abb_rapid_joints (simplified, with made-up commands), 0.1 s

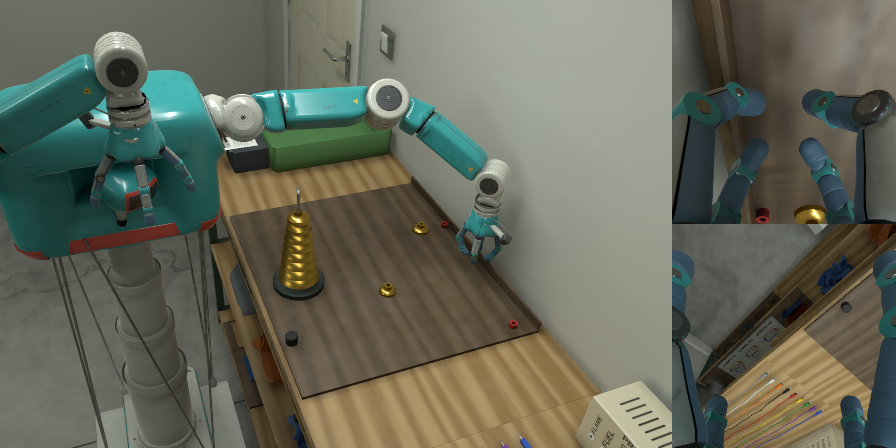R joints 113 16 -50 74 106 -115 0, 351 51 453, 0 0 -100, 0 100 0, 126, tips 0 -73 123, 72 0 123, 0 72 123, -72 0 123. L joints 32 95 -76 53 -53 61 -87, 261 786 73, 0 0 -100, 72 -69 0, 36, tips 0 25 123, 24 0 123, 0 -24 123, -24 0 123. Torso joints 533. Base. Camera 1206 40 998, -75 30 -60, 35 94 3
T_ROB_R: MoveAbsJ [112.5,16.0,-49.9,74.0,105.9,-115.0,-0.2], v10, fine, tool0;
T_ROB_R: g_MoveTo 126.1;
T_ROB_R: Set_thumb [0.0,-72.6,123.2];
T_ROB_R: Set_index [72.4,0.0,123.3];
T_ROB_R: Set_middle [0.0,72.4,123.3];
T_ROB_R: Set_ring [-72.4,0.0,123.3];
T_ROB_L: MoveAbsJ [32.2,95.2,-75.5,52.7,-53.3,60.8,-87.4], v10, fine, tool0;
T_ROB_L: g_MoveTo 35.8;
T_ROB_L: Set_thumb [0.0,24.7,123.1];
T_ROB_L: Set_index [24.4,0.0,123.0];
T_ROB_L: Set_middle [0.0,-24.5,122.9];
T_ROB_L: Set_ring [-24.2,0.0,122.9];
Set_torso [533.4];
Set_base [0.0,0.0,0.0];

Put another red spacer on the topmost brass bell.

T_ROB_R: MoveAbsJ [112.7,16.0,-49.8,74.4,106.1,-115.0,0.2], v400, fine, tool0;
T_ROB_R: Set_thumb [0.0,-72.5,123.2];
T_ROB_L: MoveAbsJ [31.9,95.5,-75.5,53.1,-53.0,60.6,-87.6], v300, fine, tool0;
T_ROB_L: Set_thumb [0.0,24.8,123.3];
T_ROB_L: Set_index [24.5,0.0,123.2];
T_ROB_L: Set_middle [0.0,-24.9,122.9];
T_ROB_L: Set_ring [-24.2,0.0,123.6];
Set_base [56.0,-0.1,0.2];
